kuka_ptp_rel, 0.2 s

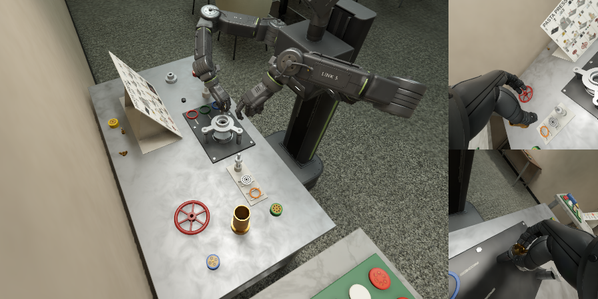R joints 101 46 -106 109 126 -56 -59, 420 -82 111, 0 0 -100, -32 95 0, 21, tips 13 22 104, 20 55 105, 5 56 105, -8 34 56, -18 33 50. L joints 149 53 -121 115 101 -68 46, 473 192 336, 0 0 -100, -98 19 0, 50, tips 13 -8 105, 20 -71 105, 5 -71 105, -8 -34 56, -18 -33 51. Torso joints 584. Base. Camera 831 656 916, -29 -52 -80, -87 49 0

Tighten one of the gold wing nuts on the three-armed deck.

R: GRIP(14.5)
R: SET_thumb({thumb_x 0.1, thumb_y 2.3, thumb_z 0.0})
R: SET_index({index_x 0.0, index_y -2.6, index_z 0.0})
R: SET_middle({middle_x 0.0, middle_y -2.4, middle_z 0.0})
L: GRIP(50.0)
